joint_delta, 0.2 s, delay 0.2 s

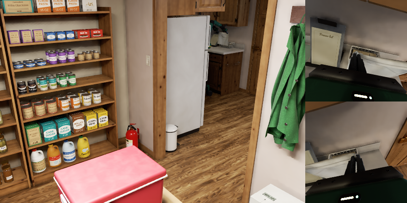R joints -22 23 -16 90 -8 14 17, 719 -122 342, 81 0 -58, 0 -100 0, 7. L joints -18 23 -11 89 -16 15 23, 720 122 342, 81 1 -59, 0 -100 -1, 3. Torso joints 706. Base. Camera -3792 -3945 944, 53 77 -34, 82 -57 -1

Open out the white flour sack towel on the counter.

R501500501500501500499498 L500500500500500500500501 B500500500
